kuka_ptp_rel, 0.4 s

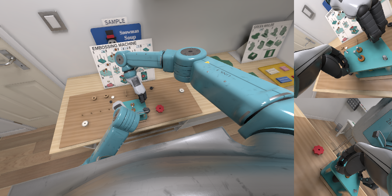R joints 80 1 -95 54 107 -108 -139, 412 -57 151, -5 -2 -100, -97 -26 5, 18, tips 15 30 124, 24 62 125, 6 63 125. L joints 11 0 -53 123 -36 -112 59, 344 54 136, 5 2 -100, -91 -42 -5, 18, tips 16 -30 124, 24 -63 125, 6 -63 124. Torso joints 382. Base. Camera 112 -17 624, 52 -13 -85, -24 -97 0

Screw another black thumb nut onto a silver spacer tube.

R: PTP_REL {A1 -0.83, A2 -0.49, A3 -0.26, A4 -1.31, A5 -0.75, A6 0.43, A7 -0.96}
R: GRIP(3.1)
R: SET_thumb({thumb_x 0.8, thumb_y 2.9, thumb_z -0.4})
R: SET_index({index_x 0.5, index_y -1.4, index_z -0.2})
L: GRIP(2.5)
